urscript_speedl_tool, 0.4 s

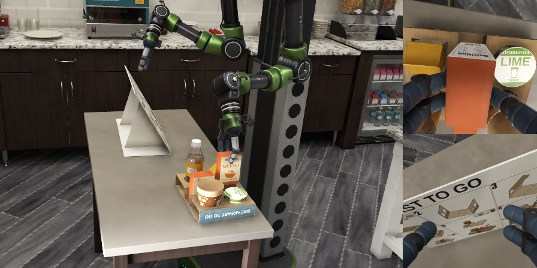R -219 509 1932, -27 95 -15, 0 15 99, 68, tips 0 -43 146, 12 42 146, -12 42 146. L 131 649 1391, 0 100 0, 34 0 -94, 35, tips 0 25 144, 12 -28 147, -12 -27 146. Base. Camera 811, 2 38 92, 100 -6 0

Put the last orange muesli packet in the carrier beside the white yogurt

speedl(in_tool([0.000, 0.000, 0.000, 0.00, 0.00, 0.00]), a=5) # right
rq_move(116) # right
set_thumb([0.000, 0.000, 0.000]) # right
set_index([0.000, 0.000, 0.000]) # right
set_middle([0.000, 0.000, 0.000]) # right
speedl(in_tool([-0.004, 0.002, 0.077, 0.00, 0.00, 0.00]), a=5) # left
rq_move(213) # left
set_thumb([0.000, 0.002, 0.003]) # left
set_index([0.000, 0.000, 0.000]) # left
set_middle([0.000, 0.000, -0.003]) # left
set_base([0.000, 0.000, 0.000])
